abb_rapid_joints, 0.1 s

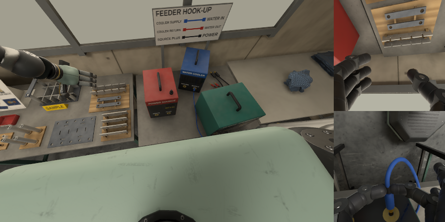R joints 49 83 -123 113 -9 -17 4, 211 -391 46, 11 19 -98, -10 98 18, 3, tips 0 -13 129, 23 78 145, 0 8 131, -23 78 145. L joints 114 73 -114 118 -59 -9 29, 562 337 403, 48 -13 -87, 25 97 0, 59, tips 0 39 145, 23 -38 147, 0 -38 146, -23 -38 147. Torso joints 937. Base. Camera 115 -10 843, 44 -7 -90, -15 -99 0
T_ROB_R: MoveAbsJ [49.1,83.1,-122.8,112.9,-9.2,-17.0,3.6], vmax, fine, tool0;
T_ROB_R: g_MoveTo 3.2;
T_ROB_R: Set_thumb [0.0,-13.1,129.2];
T_ROB_R: Set_index [23.0,77.7,145.3];
T_ROB_R: Set_middle [0.0,7.8,130.9];
T_ROB_R: Set_ring [-23.0,77.7,145.2];
T_ROB_L: MoveAbsJ [114.1,72.7,-114.3,118.5,-59.3,-9.4,28.9], vmax, fine, tool0;
T_ROB_L: g_MoveTo 59.4;
T_ROB_L: Set_thumb [0.0,39.1,145.0];
T_ROB_L: Set_index [23.0,-38.3,146.6];
T_ROB_L: Set_middle [0.0,-38.0,146.4];
T_ROB_L: Set_ring [-23.0,-37.6,146.8];
Set_torso [936.9];
Set_base [0.0,0.0,0.0];

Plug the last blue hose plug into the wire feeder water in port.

T_ROB_R: MoveAbsJ [49.3,83.5,-122.7,113.0,-9.7,-16.6,2.6], vmax, fine, tool0;
T_ROB_R: g_MoveTo 0.0;
T_ROB_R: Set_thumb [0.0,-3.3,123.9];
T_ROB_R: Set_index [23.0,77.7,145.4];
T_ROB_R: Set_middle [0.0,-8.2,121.0];
T_ROB_R: Set_ring [-23.0,77.1,144.9];
T_ROB_L: g_MoveTo 59.8;
T_ROB_L: Set_thumb [0.0,39.1,144.8];
T_ROB_L: Set_index [23.0,-38.0,146.6];
T_ROB_L: Set_middle [0.0,-37.7,146.1];
T_ROB_L: Set_ring [-23.0,-37.8,146.8];
Set_base [-0.1,0.0,0.0];
